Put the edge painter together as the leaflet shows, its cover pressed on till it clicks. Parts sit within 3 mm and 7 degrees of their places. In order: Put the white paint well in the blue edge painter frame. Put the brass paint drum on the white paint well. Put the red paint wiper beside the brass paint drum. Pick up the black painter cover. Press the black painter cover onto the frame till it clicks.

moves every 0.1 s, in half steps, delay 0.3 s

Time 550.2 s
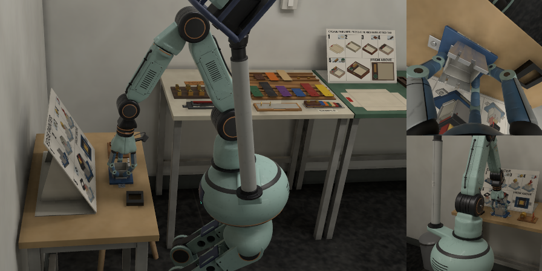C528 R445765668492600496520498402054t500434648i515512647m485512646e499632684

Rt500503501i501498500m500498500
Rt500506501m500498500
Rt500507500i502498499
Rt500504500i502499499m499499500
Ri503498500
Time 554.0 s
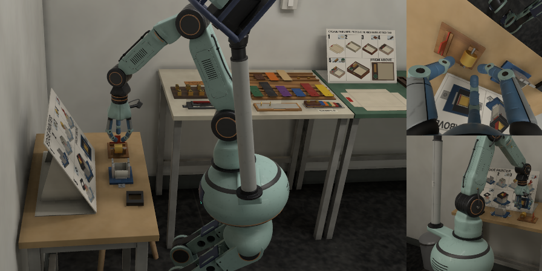C528 R438753709500600500519500402037t500451647i514508647m487508647e500632694

R499538498
R500534500
R500530500
R500524500
R500518500
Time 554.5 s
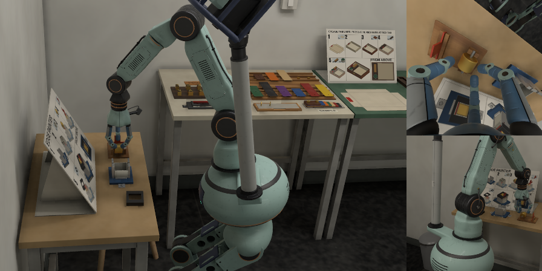C528 R438761709500600500519500402037t500451647i514508647m487508647e496634695

R502510500
Ri499500499m500499499
Ri499499499
Rm500498499
Rt500511500i496496500m498500500
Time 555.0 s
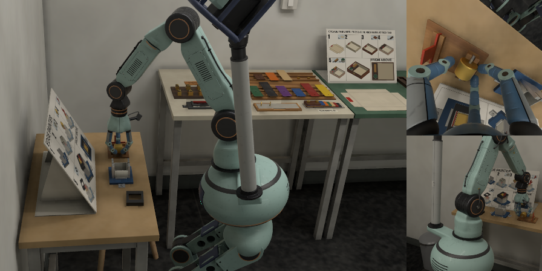C528 R438766709500600500519500402037t500451647i513508647m487508647e492636696

Rt500510501m504497500
Rt500510500
Rt500510500i496496499
Rt500511500i496495499m504497500
Ri496494498m504496500
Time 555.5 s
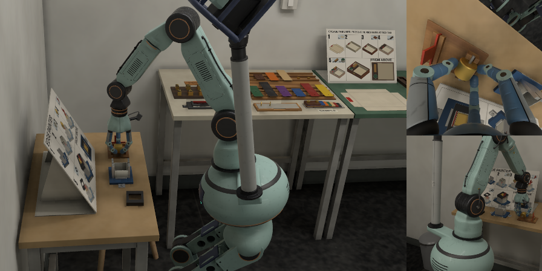C528 R438766709500600500519500402030t500458647i511507647m488507647e492636696

Rt500510499i496493497m504495499
Ri498493497m504494497
Ri500493497m501494497
hold
hold
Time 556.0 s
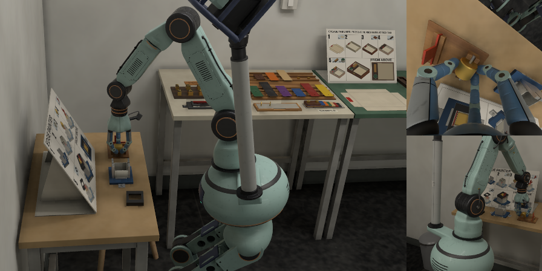C528 R438766709500600500519500402027t500460649i510507648m490507648e492636696

hold
R498492500
R498480500
R500466500
R502458500
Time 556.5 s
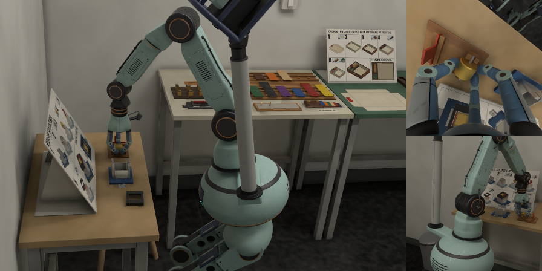C528 R438765709500600500519500402027t500459649i511507647m490507647e492636696

R500456502
R500462502
R500478500
hold
hold
